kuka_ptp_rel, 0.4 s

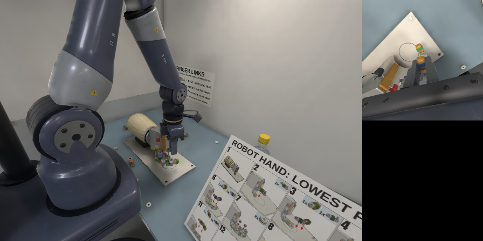R joints -3 32 121 0 27 27, 352 18 120, 0 0 -100, -40 -92 0, 15. Torso joints 577. Base. Camera 37 -369 500, 60 66 -46, 75 -66 3

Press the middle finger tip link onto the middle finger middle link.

PTP_REL {A1 -0.13, A2 1.85, A3 0.05, A4 -0.04, A5 -1.91, A6 1.02}
GRIP(0.0)
